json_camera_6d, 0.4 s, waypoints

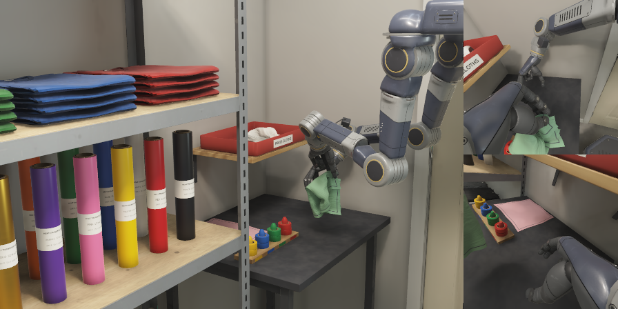R 332 130 2137, -3 99 -16, -99 -1 13, 70, tips 15 5 124, 23 89 125, 6 89 125, -10 40 66, -21 39 59. L 341 63 1933, 38 90 22, 1 23 -97, 0, tips 16 -37 125, 25 -50 125, 8 -52 126, -10 -43 56, -22 -42 51. Base. Camera 1490, -2 -97 -22
{"right": {"position": [0.332, 0.130, 2.137], "rotation": [-0.123, -0.165, -0.979, -0.992, -0.014, 0.127], "gripper": 0.070, "thumb": [0.015, 0.005, 0.124], "index": [0.023, 0.089, 0.125], "middle": [0.006, 0.089, 0.125], "ring": [-0.010, 0.040, 0.066], "little": [-0.021, 0.039, 0.059]}, "left": {"position": [0.341, 0.063, 1.933], "rotation": [0.926, -0.370, -0.076, 0.012, 0.231, -0.973], "gripper": 0.000, "thumb": [0.016, -0.037, 0.125], "index": [0.025, -0.050, 0.125], "middle": [0.008, -0.052, 0.126], "ring": [-0.010, -0.043, 0.056], "little": [-0.022, -0.042, 0.051]}, "base": [0.000, 0.000, 0.000]}

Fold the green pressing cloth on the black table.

{"right": {"position": [0.339, 0.121, 2.104], "rotation": [-0.181, -0.309, -0.934, -0.980, -0.029, 0.199], "gripper": 0.070, "thumb": [0.015, 0.005, 0.124], "index": [0.024, 0.090, 0.125], "middle": [0.006, 0.089, 0.125], "ring": [-0.010, 0.040, 0.065], "little": [-0.021, 0.039, 0.059]}, "left": {"position": [0.318, 0.031, 1.902], "rotation": [0.880, -0.455, 0.139, 0.269, 0.236, -0.934], "gripper": 0.000, "thumb": [0.017, -0.063, 0.115], "index": [0.021, -0.039, 0.121], "middle": [0.005, -0.040, 0.120], "ring": [-0.010, -0.043, 0.056], "little": [-0.021, -0.041, 0.052]}, "base": [0.000, 0.000, 0.000]}
